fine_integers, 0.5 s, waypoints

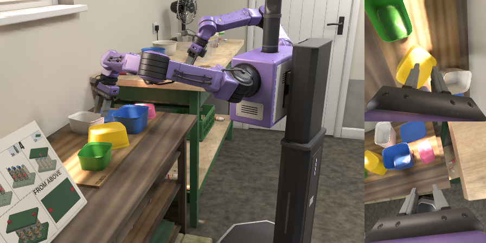R 473 -66 1011, 38 21 -90, 31 -95 -9, 38. L 595 376 900, 21 20 -96, 98 -7 20, 31. Base. Camera -513 1414 1411, 53 -77 -35, -83 -56 -1
47306,-6587,101059,-28883,-4290,-6299,3804,59547,37597,90034,-22509,-21383,-4674,3101,0,0,0

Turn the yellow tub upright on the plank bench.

49961,7767,101169,-27313,281,-5076,12,60669,40664,90476,-19271,-27247,-2695,4,5,0,1
